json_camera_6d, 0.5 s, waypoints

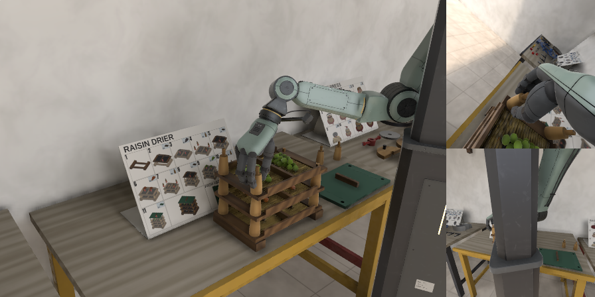R 93 84 1162, -1 91 41, -71 28 -64, 32, tips 19 29 148, 31 80 150, 8 79 150, -14 51 69. Base. Camera 782, 1 -91 -41
{"arm": {"position": [0.093, 0.084, 1.162], "rotation": [0.702, 0.297, -0.647, -0.712, 0.280, -0.644], "gripper": 0.032, "thumb": [0.019, 0.029, 0.148], "index": [0.031, 0.080, 0.150], "middle": [0.008, 0.079, 0.150], "ring": [-0.014, 0.051, 0.069]}, "base": [0.000, 0.000, 0.000]}

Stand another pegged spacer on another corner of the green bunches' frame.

{"arm": {"position": [0.102, 0.018, 1.147], "rotation": [0.683, 0.306, -0.663, -0.730, 0.270, -0.627], "gripper": 0.038, "thumb": [0.019, 0.027, 0.148], "index": [0.031, 0.085, 0.150], "middle": [0.008, 0.085, 0.150], "ring": [-0.013, 0.049, 0.079]}, "base": [0.000, 0.000, 0.000]}
